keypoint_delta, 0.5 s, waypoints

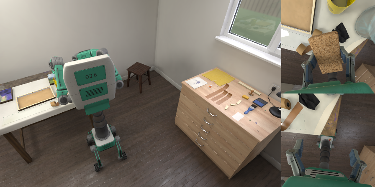R -707 1175 1713, 0 100 0, 90 0 44, 116. L -982 1243 1704, 1 100 0, 46 0 89, 60. Base. Camera 2310, 0 66 76, 100 -1 0

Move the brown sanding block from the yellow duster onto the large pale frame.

R500499499 L298533462464500491533501511 B500500500
